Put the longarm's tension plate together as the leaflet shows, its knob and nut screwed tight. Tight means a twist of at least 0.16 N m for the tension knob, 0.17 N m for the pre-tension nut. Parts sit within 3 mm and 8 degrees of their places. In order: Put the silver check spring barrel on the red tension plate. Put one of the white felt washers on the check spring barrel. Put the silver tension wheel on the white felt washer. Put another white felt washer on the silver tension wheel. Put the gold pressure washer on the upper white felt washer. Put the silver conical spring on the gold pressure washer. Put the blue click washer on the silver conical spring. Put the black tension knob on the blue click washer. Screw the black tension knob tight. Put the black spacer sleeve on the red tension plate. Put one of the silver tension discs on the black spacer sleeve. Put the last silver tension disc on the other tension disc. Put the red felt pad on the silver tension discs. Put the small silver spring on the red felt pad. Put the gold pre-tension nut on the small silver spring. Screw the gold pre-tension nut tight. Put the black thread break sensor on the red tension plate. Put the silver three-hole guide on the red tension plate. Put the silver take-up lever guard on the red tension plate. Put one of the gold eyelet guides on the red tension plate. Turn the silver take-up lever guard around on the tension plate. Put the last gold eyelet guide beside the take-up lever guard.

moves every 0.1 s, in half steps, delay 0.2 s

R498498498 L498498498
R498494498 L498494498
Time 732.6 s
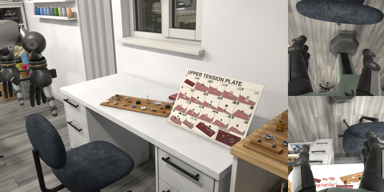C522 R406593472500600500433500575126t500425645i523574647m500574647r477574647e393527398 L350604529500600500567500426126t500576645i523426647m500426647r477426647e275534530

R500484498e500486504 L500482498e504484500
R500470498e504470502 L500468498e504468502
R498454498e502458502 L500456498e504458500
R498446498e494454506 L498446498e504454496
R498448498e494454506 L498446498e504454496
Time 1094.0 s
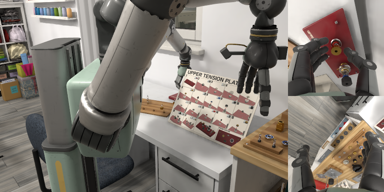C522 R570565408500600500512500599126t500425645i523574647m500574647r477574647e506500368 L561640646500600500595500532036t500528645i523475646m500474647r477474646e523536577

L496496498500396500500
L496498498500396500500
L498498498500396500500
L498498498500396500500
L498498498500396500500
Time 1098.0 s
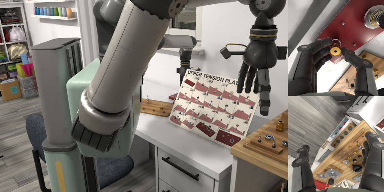C522 R570565408500600500512500599126t500425645i523574647m500574647r477574647e506500368 L561640646500600499486499401022t500519644i523481646m500480647r477483646e513554590

L496496498502506500500t500489496i500504499m500508498r500504499
L496496498502516500500m500509498
L496496498500530500500i500502500
L496496498500546500500m500510497
L496496498500562500500m500511497r500501500
L496496498500578498500
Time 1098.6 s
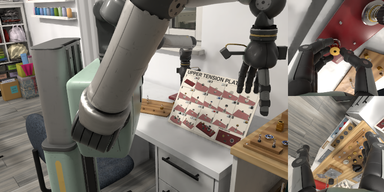C522 R570565408500600500512500599126t500425645i523574647m500574647r477574647e506500368 L561640645500600500474500403020t500517644i523486645m500480647r477488644e512554590

L496496500500588500500e504478492
L496496500500590500500i500501500e508476490
L496496498500590500500e508480492
L498496498500590500500e506482492
L498498498500592500500e508480490
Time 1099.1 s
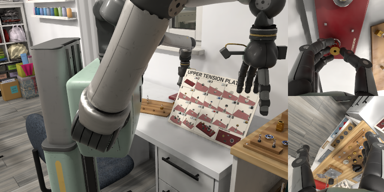C522 R570565408500600500512500599126t500425645i523574647m500574647r477574647e506500368 L561640646500600500416500445020t500517644i523488645m500480647r477489644e512549588

L498496498500590500500
L498496496500590500500
L498498496500590500500t500491497i500499500
L498498496500590500500
L498498496500590500500
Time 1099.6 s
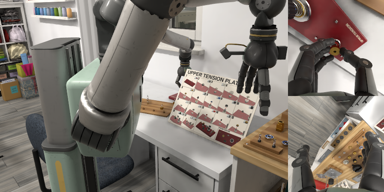C522 R570565408500600500512500599126t500425645i523574647m500574647r477574647e506499368 L560641646500600500404500527020t500517644i523488645m500480647r477489644e513543586

L498498496500590500500t500491497
L498498498500592500500
L498498498500592500500
L498498496500590500500t500492497m500509497r500499500
L498498496500590500500
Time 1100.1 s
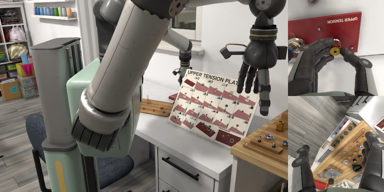C522 R570565408500600500512500599126t500425645i523574647m500574647r477574647e506499368 L561641646500600500458500591020t500517644i523487645m500480647r477489644e515539583

L496498496500590500500
L496498496500592500500t500491497
L498498496500590500500
L496498496498590500500t500490496m500509497r500501500
L496498496498592500500
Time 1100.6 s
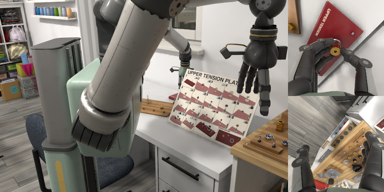C522 R570565408500600500512500599126t500425645i523574647m500574647r477574647e506499368 L561640646500600501541500591020t500518644i523487645m500481647r477488644e519536580

L496498496500592500500
L496498496500590500500
L496498496500590500500
L494498496500590500500
L494498496500590498500
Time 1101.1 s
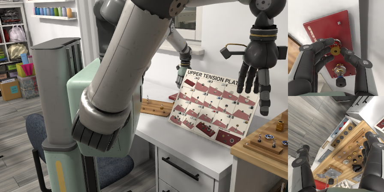C522 R570565408500600500512500599126t500425645i523574647m500574647r477574647e506499368 L561641646500600500596500528020t500518644i523487645m500481647r477489644e523536577

L494500496500592500500e522518495
L494500498500590500500e524522497
L494498498500590500500e520522499
L494498498500590500500
L494498498500590500500t500490496m500510497
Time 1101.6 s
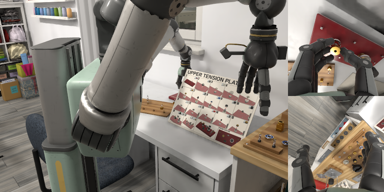C522 R570565408500600500512500599126t500425645i523574647m500574647r477574647e506499368 L561641646500600500584500445020t500518644i523487645m500481647r477489644e529539575

L494498498500590500500i500501500
L494498500500590500500t500490497
L494498500500582500500
L494498500500568500500
L496498500500552500500
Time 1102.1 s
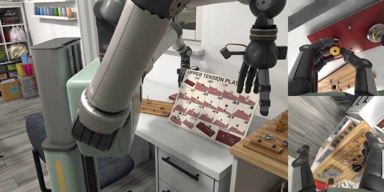C522 R570565408500600500512500599126t500425645i523574647m500574647r477574647e506499368 L561641646500600500514500401020t500517644i523488645m500480647r477489644e533543574

L496500500498536500500t500493497i500499500m500509497r500499500
L496498500498522498500t500494498i500498501m500508498r500498501
Lt500495499
Lt500496499i500498501m500509498
hold
